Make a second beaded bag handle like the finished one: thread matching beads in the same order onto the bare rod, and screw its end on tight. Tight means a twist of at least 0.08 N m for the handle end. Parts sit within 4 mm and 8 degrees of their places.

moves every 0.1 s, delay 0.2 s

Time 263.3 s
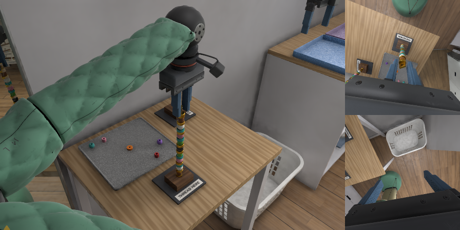C536 R620592496501600499582500558110e736544442 L506613405501600500449500414024e431582307

L500499498501447500500e503488497
L499498498501446501500e503487497
L499498499500446500500e504487498
L500498499500446500500e505487498
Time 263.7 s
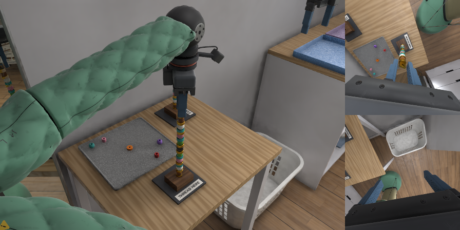C536 R620592496501600499582500558110e736543442 L506613405500600501527501404024e432576304

L500499498500445500500e505487498
L500499498500446500500e505487497
L500498498500454500500e504488498
L500499499500466500500e503492500
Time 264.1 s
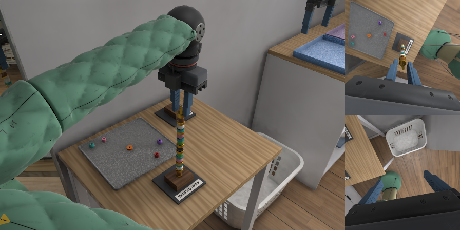C536 R620592496501600499582500558110e736544442 L506613406499600500589501454024e434569302

L500499499500481500500
L500499498500492500500
hold
hold
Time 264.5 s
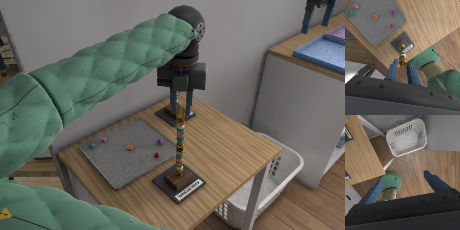C536 R620592496501600499582500558110e736544442 L506613406499600500599501486024e435566301

L500499499501500500497
L500499499501500500508
L500499498500500500497
hold
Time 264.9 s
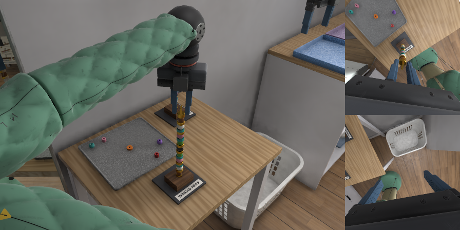C536 R620592496501600499582500558110e736544442 L506613406499600500599501486021e435566301

L500499499500500500497
hold
L500499499500500500497
hold
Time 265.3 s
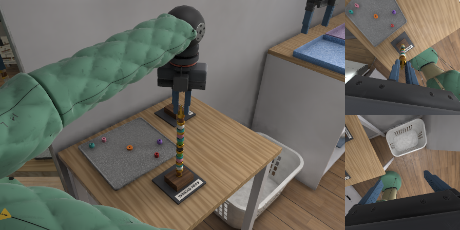C536 R620592496501600499582500558110e736544442 L506613406499600500599501486015e435566301

L500499498500500500497
hold
L499498498500500500497
hold
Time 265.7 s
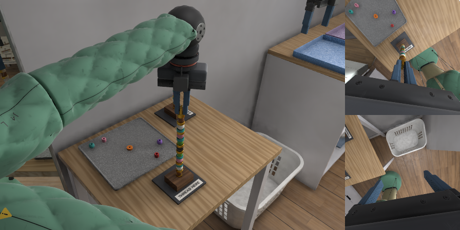C536 R620592496501600499582500558110e736544442 L506613406499600500599501486004e435566301

hold
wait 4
L500499499501508500500
L500499499500518500500
L500499498500531500500e496510507
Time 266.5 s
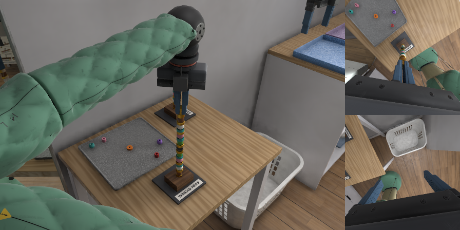C536 R620592496500600499582500558110e736544442 L506613406499600500598501482004e435567301

L500499499500542500500e496512507
L500499499500546500500e495514508
L500499499500547500500e495516508
L500499498500539500500e496513507
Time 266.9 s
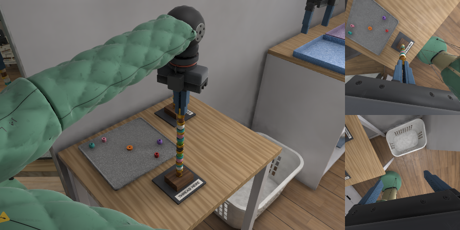C536 R620592496501600499582500558110e736544442 L506613406499600500579501439004e434571303

L500499498500527500500e497510506
L500499499500514500500e498506504
L499499498500505500500
hold
